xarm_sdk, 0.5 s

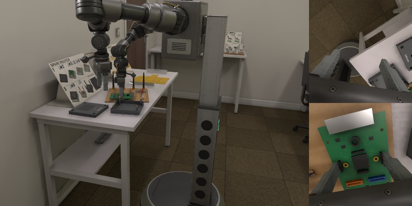R 479 -137 38, 0 0 -100, -34 94 0, 85. L 370 349 238, 1 0 -100, 70 -71 0, 80. Base. Camera -197 1456 596, 25 -91 -34, -96 -28 2
right.set_servo_cartesian([479.4, -137.1, 38.1, 179.8, 0.0, -160.2])
right.set_gripper_position(658)
left.set_servo_cartesian([370.4, 349.3, 237.8, 179.9, -0.4, 44.7])
left.set_gripper_position(617)
base.move(0.0, 0.0, 0.0)

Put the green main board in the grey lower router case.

right.set_servo_cartesian([470.7, -122.5, 71.8, 179.8, -0.1, -161.2])
right.set_gripper_position(565)
left.set_servo_cartesian([370.5, 349.3, 237.8, 179.9, -0.4, 44.7])
